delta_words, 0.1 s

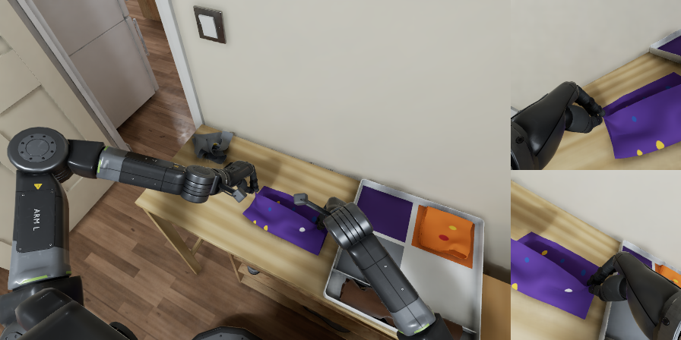R 142 705 322, -24 97 -1, 47 13 87, 0, tips 14 41 125, 23 49 125, 7 52 126, -10 43 56, -22 42 51. L -42 700 438, 29 96 2, -48 17 -86, 0, tips 12 -40 125, 24 -48 125, 6 -48 125, -10 -43 56, -22 -42 51. Base. Camera 1613, -4 81 58, 100 5 0

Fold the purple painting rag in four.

R right 10 down 13 away 14 tipnear 2 tipleft 1t501514496i498495498m499493497r500500500l501499501 L right 10 down 15 away 15 tipaway 0t504486495i497506498m500504498r500500500l501501501 B500500500
